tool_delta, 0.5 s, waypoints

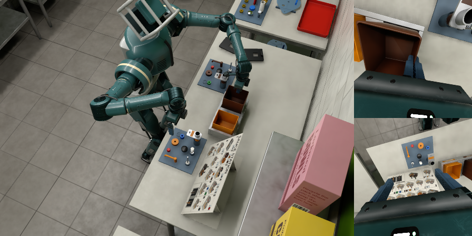R -22 1295 750, 0 100 0, 41 0 91, 110. L 327 1538 1097, 0 100 0, 40 0 92, 3. Base. Camera 1679, -1 86 51, 100 2 0

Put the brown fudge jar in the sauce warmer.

R500500500 L499499508500500501498
